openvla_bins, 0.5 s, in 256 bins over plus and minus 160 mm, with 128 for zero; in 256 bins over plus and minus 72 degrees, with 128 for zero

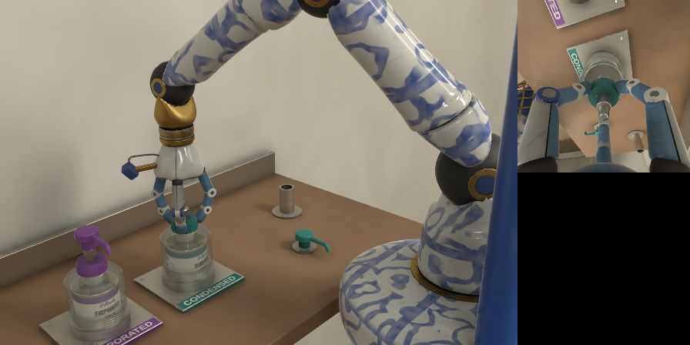R -136 85 1076, 2 93 38, 0 -38 93, 41, tips 0 -28 146, 24 14 146, -25 15 146. Base. Camera 615, -3 -92 -38

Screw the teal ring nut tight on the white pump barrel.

128 129 128 131 224 167 47 128 128 128 127 129 128 127 127 128 128 128 128
